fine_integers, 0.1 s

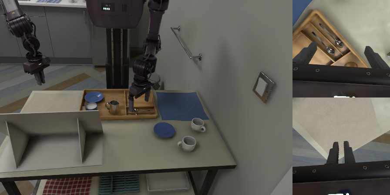R 286 -377 163, 0 0 -100, 87 -49 0, 11. L 397 122 107, 0 0 -100, 73 -69 0, 110. Base. Camera 1239 42 758, -81 11 -58, 8 99 7
28594,-37707,16341,-27105,-15875,-25,1135,39660,12193,10678,28853,12388,-62,11000,0,0,0

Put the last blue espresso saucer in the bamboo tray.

28607,-37715,16331,-27101,-15876,-22,1135,42046,15319,10725,28856,12416,8,11000,1,-5,2
